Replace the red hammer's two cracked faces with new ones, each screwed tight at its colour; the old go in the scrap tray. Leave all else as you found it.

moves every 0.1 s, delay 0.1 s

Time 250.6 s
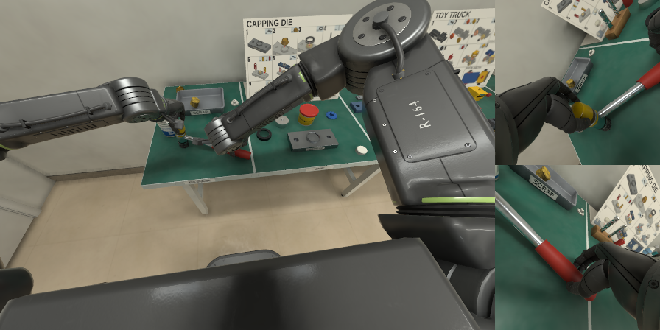C557 R486611339500600500522500598022t512521604i519556605m505555605r492535547l482535543e544525316 L442591349484598511478508403017t514482605i513443606m506462553r491464547l482465543e383541276

hold
L500501500
hold
L500501499
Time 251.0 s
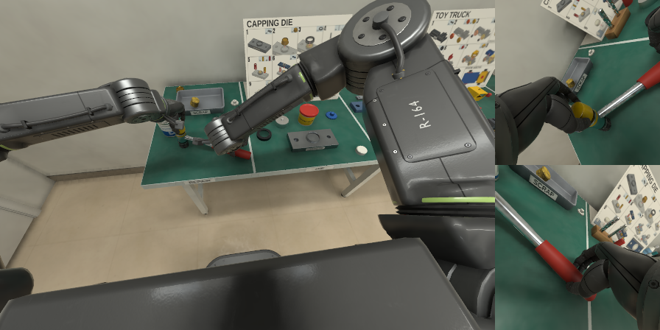C557 R486611339500600500522500598022t512521604i519556605m505555605r492535547l482535543e544525316 L442592349484598511478507403017t514482605i513443606m506462553r491464547l482465543e383541277

hold
L501501499
hold
L501501500
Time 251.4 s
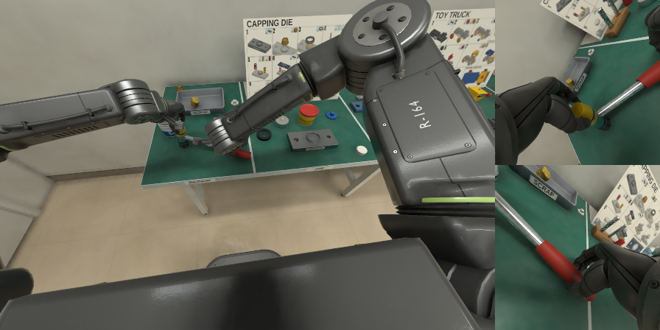C557 R485611339500600500522500598022t512521604i519556605m505555605r492535547l482535543e544525316 L442592349484598511478507403017t514482605i513443606m506462553r491464547l482465543e383541276

hold
L501501500
hold
L500502500
hold
R501503500 L501499500
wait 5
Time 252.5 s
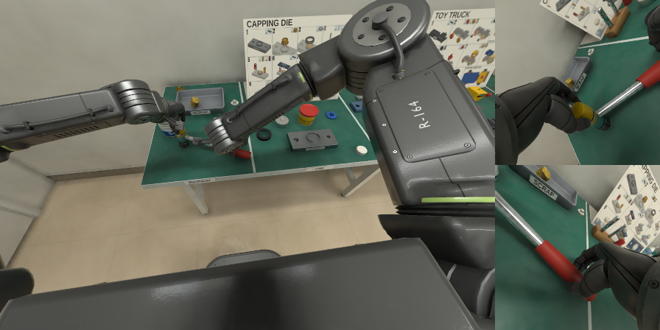C557 R485611339500600500522500598022t512521604i519556605m505555605r492535547l482535543e544526317 L442592349484598511478507403017t514482605i513443606m506462553r491464547l482465543e383542277

hold
L500500499
R501502499 L500501499
hold
L500502500500501500500
L501502500499507501500
L501501500497514501500
L501501500496520502500
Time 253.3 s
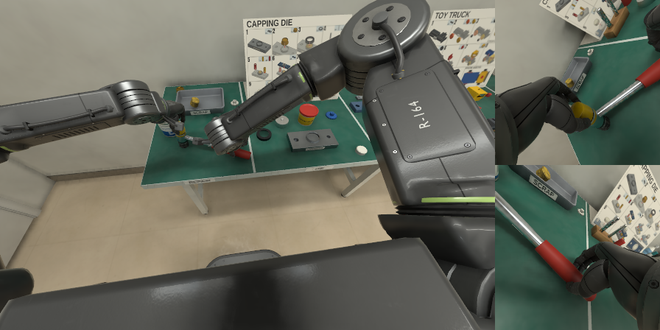C557 R485611339500600500522500598022t512521604i519556605m505555605r492535547l482535543e544526317 L442593349484598511476507403017t514482605i513443606m506462553r491464547l482465543e383542276

L500501500496524502500
L500501500496525502500
L500501499496526501500
L500501499496525501500
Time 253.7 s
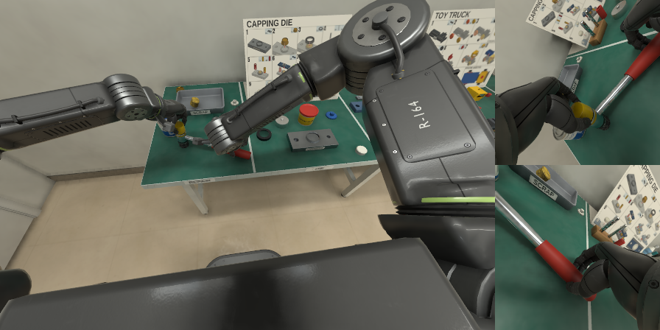C557 R485611339500600500522500598022t512521604i519556605m505555605r492535547l482535543e544526317 L442593349484598510455502411017t514482605i513443606m506462553r491464547l482465543e382541275

L501501500496525501500
L501501500496526501500
L501501500496526501500
L501501500496526501500
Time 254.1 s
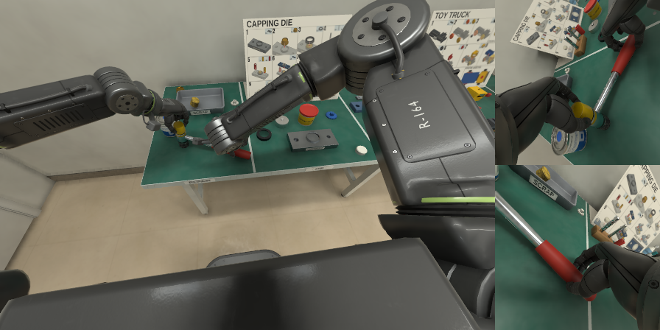C557 R485611339500600500522500598022t512521604i519556605m505555605r492535547l482535543e544526317 L442593349486598510432497426017t514482605i513443606m506462553r491464547l482465543e381541274

L501501500496525501500
L501501500496525501500t499485496
L501501499496526501500
L501501499496526501500
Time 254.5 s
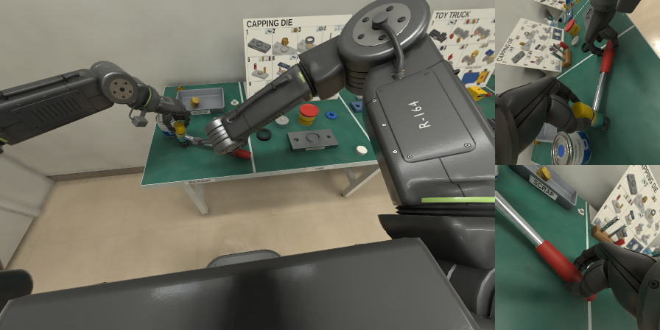C557 R485611339500600500522500598022t512521604i519556605m505555605r492535547l482535543e544526317 L442593349487599509415493447017t514482605i513443606m506462553r491464547l482465543e382542276

L501501499496526501500
L501501500496526502500
L501501500496526502500
L501501500496526502500
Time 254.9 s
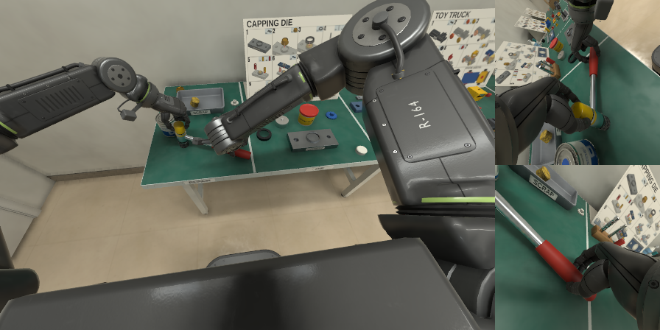C557 R485611339500600500522500598022t512521604i519556605m505555605r492535547l482535543e544526317 L442593348488599508404490473017t514482604i513443606m506462553r491464547l482465543e385544279

L501501499496526501500
L501501499496525501500
L501500499496525501500
L502501499497519501500
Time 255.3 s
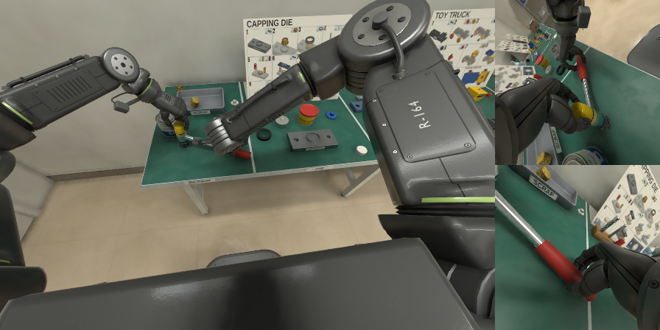C557 R485611339500600500522500598022t512521604i519556605m505555605r492535547l482535543e544526317 L442593348488599508401488501017t514482604i513443606m506462553r491464547l482465543e389546283

hold
hold
hold
L501500500
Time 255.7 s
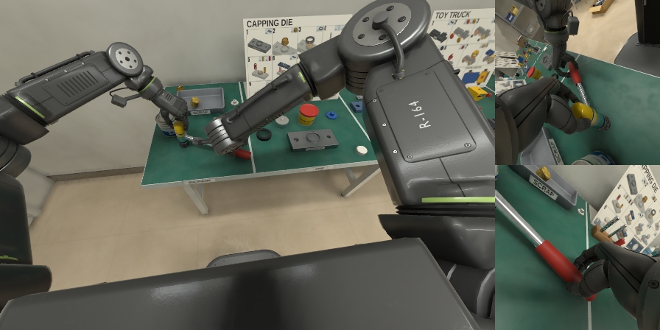C557 R485611339500600500522500598022t512521604i519556605m505555605r492535547l482535543e544526316 L442593348488599507402487517017t514483604i513444605m506462553r491464547l482465543e392547286

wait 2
L501499499
L502499499e501496501
L502498499
Le502492501
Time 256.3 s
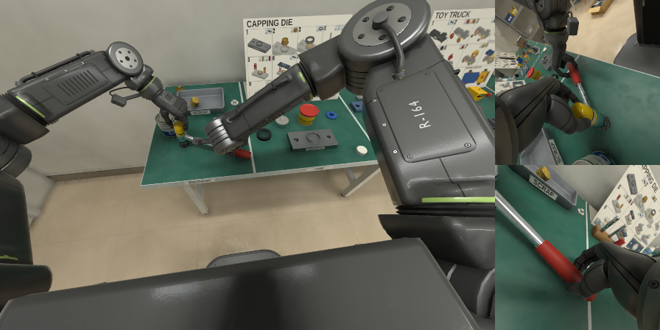C557 R485611339500600500522500598022t512521604i519556605m505555605r492535547l482535543e544525317 L442593348488599507402487517017t514483604i513444606m506462553r491464547l482465543e392546286

R501503499e499504500 L502498499
Lt498485497e502496501
hold
hold
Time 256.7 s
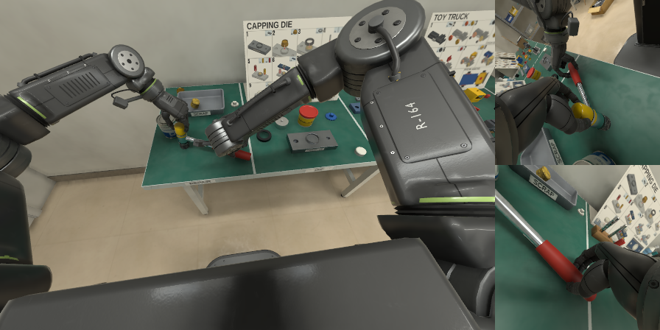C556 R491613340500600500521500598022t512521604i519556605m505555605r492535547l482535543e549528318 L447595348488599507402487517017t514483604i513444605m506462553r491464547l482465543e398548286

R501502499 Lt499483497i501513496
hold
hold
hold
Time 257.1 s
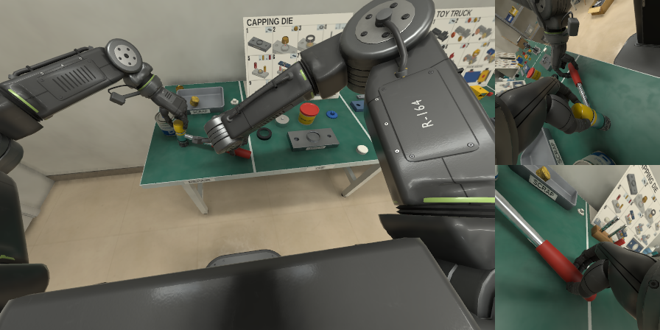C557 R486610339500600500522500598022t512521604i519556605m505555605r492535547l482535543e544525316 L442591348488599507402487517017t513483605i513444605m506462552r491464547l482465543e392543286

L501497499
Le502495501
hold
L501497500
hold
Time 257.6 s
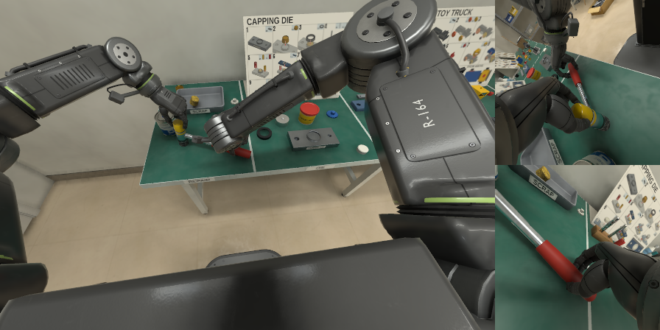C557 R486609339500600500522500598022t512521604i519556605m505555605r492535547l482535543e544525316 L442591348488599507402487517017t512483605i512444605m506462552r491464547l482465543e392542286

hold
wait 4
Rt501518495m501493498r499501500
L502496499
hold
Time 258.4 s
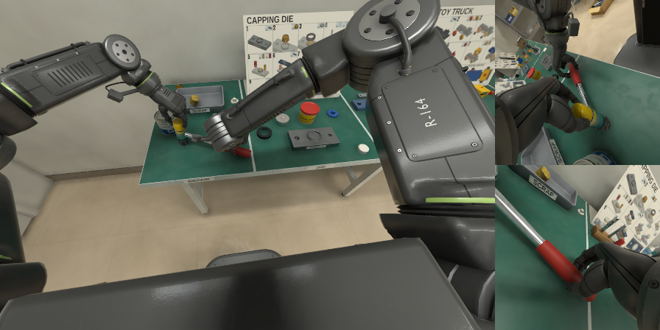C557 R487607343500600500522500598022t512521604i519556605m505555605r491536547l482535542e546522320 L444588352488599507402487517017t512482605i512443606m506462552r491464547l482465543e394539290

hold
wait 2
L502497499
L502496500e502495502
Lt501484496
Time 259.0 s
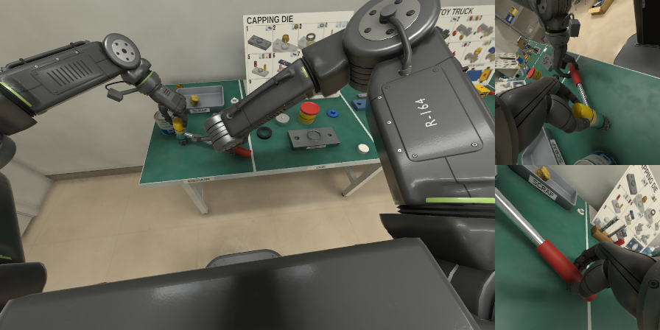C557 R487607343500600500522500598022t512521604i519556605m506555605r491536547l482535542e546522320 L444588352488599507402487517017t512482605i512443606m506462552r491464547l482465543e394539290

hold
hold
hold
R501502498
hold
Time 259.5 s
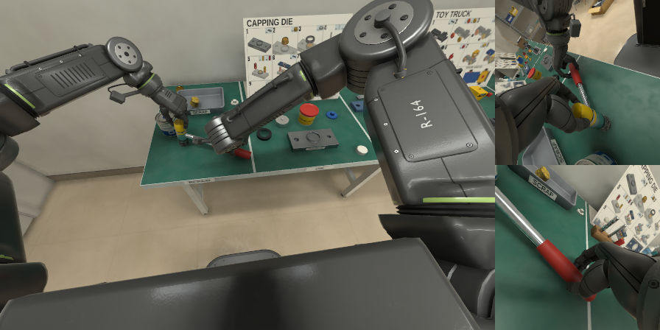C557 R486610339500600500522500597022t512521604i519556605m506556605r491536547l482535542e544525316 L443591348488599507402487517017t512482605i512443606m506462552r491464547l482465543e393541286

hold
L501499499
L501500498e501497501
L500501498
L501501498e502494501
L501501499
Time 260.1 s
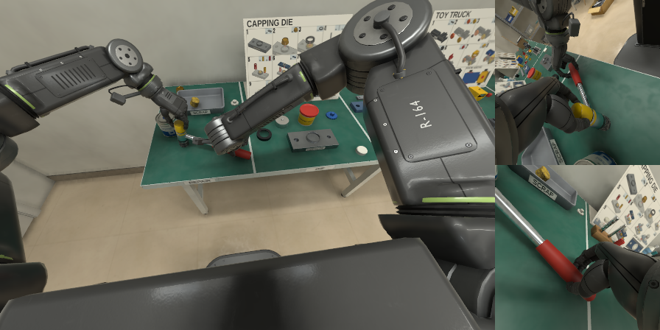C557 R486611339500600500522500597022t512521604i519556605m506556605r491536547l482535542e544525316 L442592348488599507402487517017t512482605i512443606m506462552r491464547l482465543e393541286

R501502499500500500500
R501502499
hold
hold
hold
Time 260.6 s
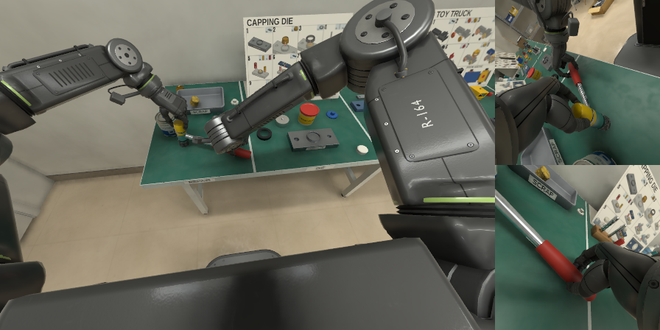C557 R486610339500600500523500597022t512521604i519556605m506556605r491536547l482535542e544525316 L442591348488599507402487517018t512483605i512443605m506462552r491464547l482465543e393539286

hold
R501503499 Lt500492498i501507498
Rt502518495m499492497 Lt500499500i500500501
Lt500501500i500499500
R501502499 Lt500501500i500498500
Lt500501500i500498499
Lt500502500i500497500
R501503499 Lt500507500i500491500m500501504r500501503l500502502
Lt500505500i500493500m500500505l500501502
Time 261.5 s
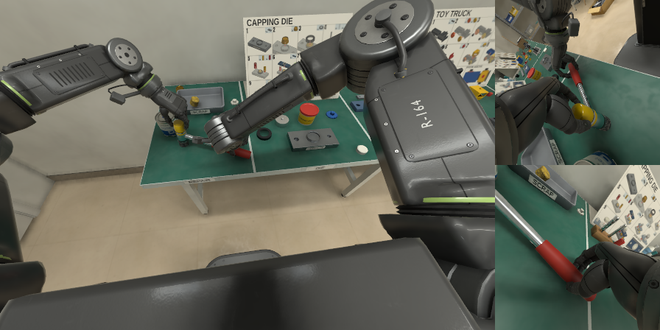C557 R486610339500600500522500597022t512521604i519556605m505555605r491536547l482535542e544525316 L442591348489599507402487517022t512486605i512440605m506462552r491464547l482465543e393539286

R501502499 Lt500502500m500500506r500502506l501502505
Lt500498500m500500505l500500503
Lm500500504r500500503l500500502
R501503499 Lm500500503r500500502l500500501
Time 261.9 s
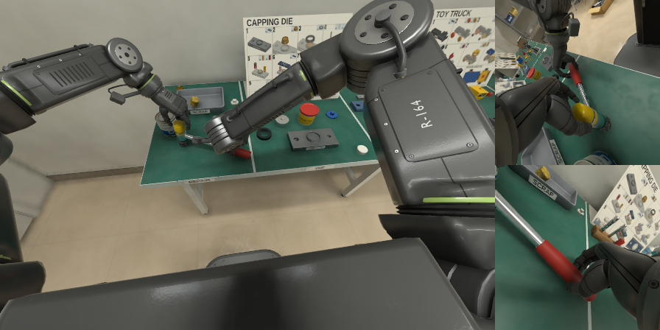C557 R485610339500600500522500597022t512521604i519556605m505555605r491536547l482535542e544525316 L442591348488599507402487517029t512490605i512434605m506463559r491466552l482467547e393539286

Lr500500502l500500501
R501502499 Ll500500501
Ll500500501
Lr500500501l501501502
R501503499
hold
R501502499
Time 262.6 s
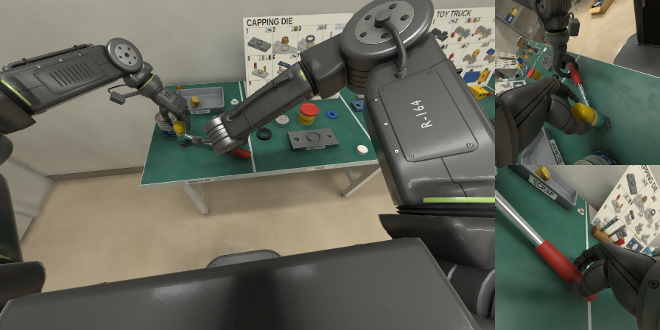C557 R485610339500600500522500597022t512521604i519556605m505555605r491536547l482535542e544525316 L442591348488599507402487517027t513488605i512433605m506463562r491466556l482467550e393539286

hold
hold
R501503499
hold
R501502499 L501500499
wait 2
R501503499 L500501500500500503500
L499502500500497505500
R501502499 L500502500502486504500
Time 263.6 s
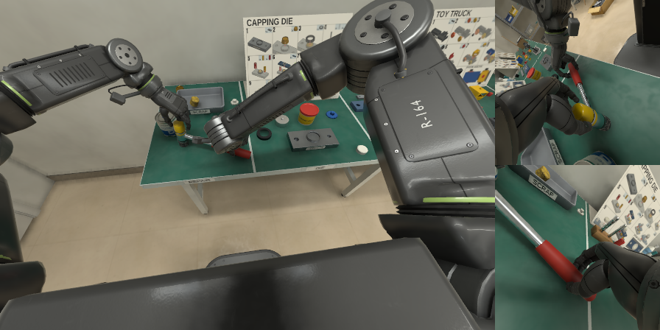C557 R485610339500600500522500597022t512521604i519556605m505555605r491536547l482535542e544525316 L442591348488599507402487517027t513488605i512433605m506463562r491466556l482467550e393539286

L500501500504471501500
L500501500508455499500e478489477
L500500499510443497500
R501503499 L501499499512436495500
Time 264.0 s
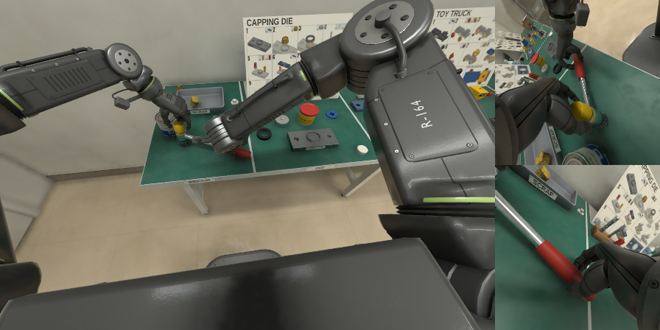C557 R485610339500600500522500597022t512521604i519556605m505555605r491536547l482535542e544525316 L442592348483598506402483492027t512488605i512433605m506463562r491466556l482467550e390537283

L502498498512432494500e488474479
L503498498513431493500
R501502499 L503498498513433493500
L503498500513439494500
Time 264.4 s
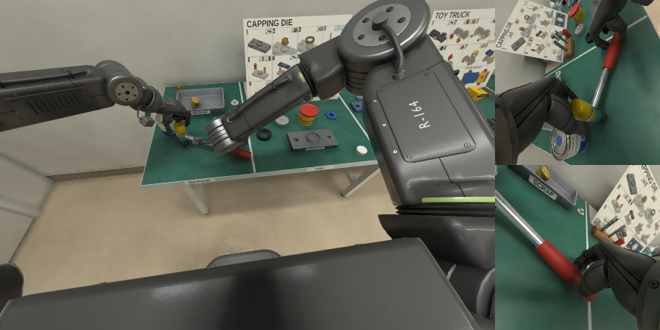C557 R486611339500600500522500597022t512521604i519556605m505555605r491536547l482535542e544526317 L441593349481598505432490428027t512488605i512433605m506463562r491466556l482467550e385531276

R501503499 L503497501512447495500e512497513
L502497502509464497500
Rt503518495i500491497 L502497501
R501502499 L501498500503491500500
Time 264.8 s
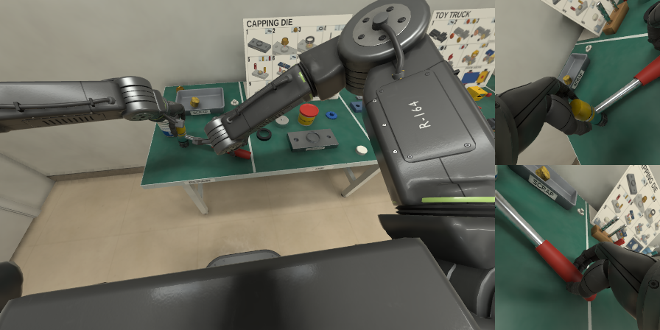C557 R486611339500600500522500597022t512521604i519556605m505555605r491536547l482535542e544526317 L442593349484599506484503401027t512488605i512433605m506463562r491466556l482467550e387529278

Lt500497500i500503500
Lt500495500i500505500
Li500505500
Lt500495500i500506500
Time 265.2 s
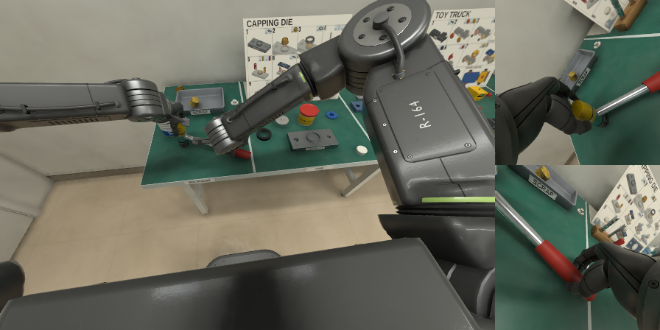C557 R486611339500600500522500597022t513521604i520556605m505555605r491536547l482535542e544526317 L442593349484598507492506401024t513486605i512436605m506463562r491466556l482467550e388529279

Lt500495500i500506500
Lt500495500i500501500
L501500500499502500500t500497499i501504499
L501500500498511501500t501492498i502510498m500500499r500500499l500500499
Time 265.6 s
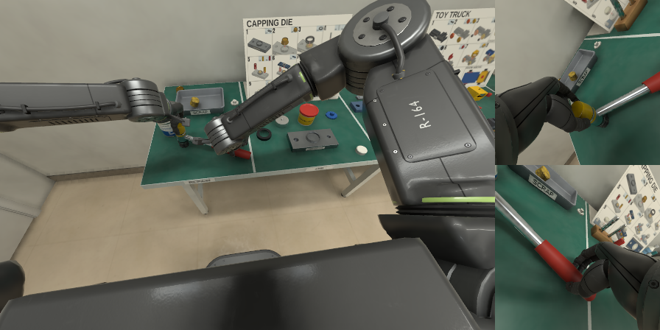C557 R486611339500600500522500597022t513521604i520556605m505555605r491536547l482535542e544526317 L442593349484598507492506401018t513482605i512439606m506463562r491466556l482467550e388529279

L500500500496522502500t501488497i502515497m500500497r500500497l500500498
L500500499494535503500t501486496i502516496l501500498
L500500499492545503500m500500497l501500498
L500500499492551503500t500486497m500500497r500500498l501500498
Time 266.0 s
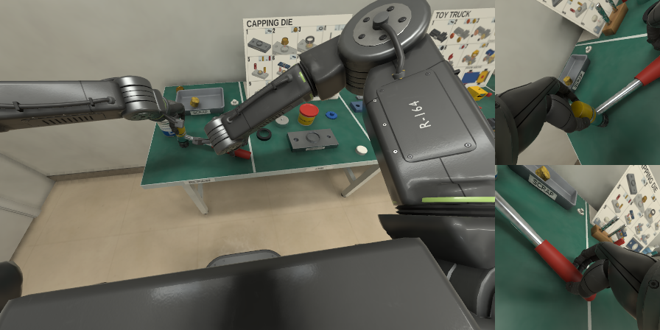C557 R486611339500600500522500597022t513521604i520556605m505555605r491536547l482535542e544526317 L442593349483598506473502404017t513481604i512441605m506463559r492466553l482467548e386529277

L500499500492554503500r500500498l500500498
L501499500492554502500m500500497r500500498l500500498
L501499501491555502500
L501500500491555502500m500500498r500500498l500500498
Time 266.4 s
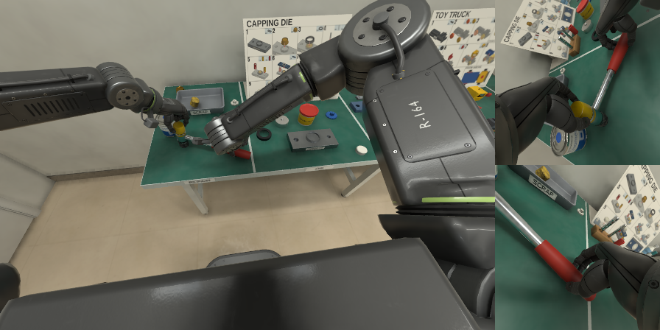C557 R486611339500600501522500597022t513521604i520556605m505555605r491536547l482535542e544526317 L442593349482598506426491433016t514481605i512441605m506463556r492466551l483467546e385530276

L501499500491555502500m500500498r500500498l500499498e518517524
L501499499492550502500
L502499499493542502500m500499498r500499498
L502500499495529501500
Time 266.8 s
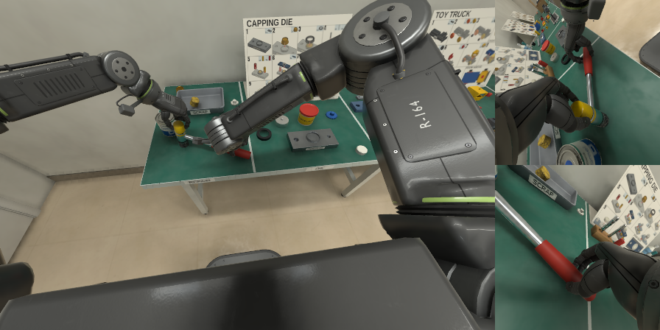C557 R486610339500600500522500597022t513521604i520556605m505555605r491536547l482535542e544526317 L442593349483598507402484485016t514481605i512441605m506463554r492466549l482467544e389536282

hold
hold
hold
hold
